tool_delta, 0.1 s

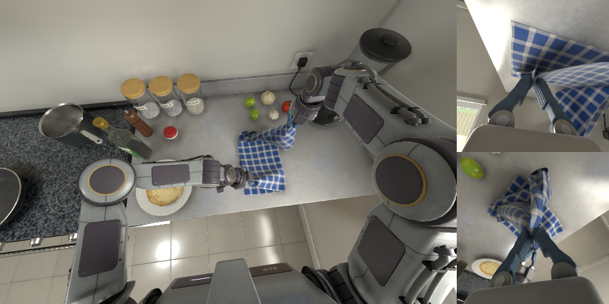R 220 445 279, 0 100 0, 92 0 -40, 2. L 86 603 114, 57 82 7, -12 0 99, 2. Base. Head -7 69. Camera 1595, 0 93 36, 100 0 0

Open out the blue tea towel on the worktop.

R500500473500500500502 L485500478500500500502 B500500500
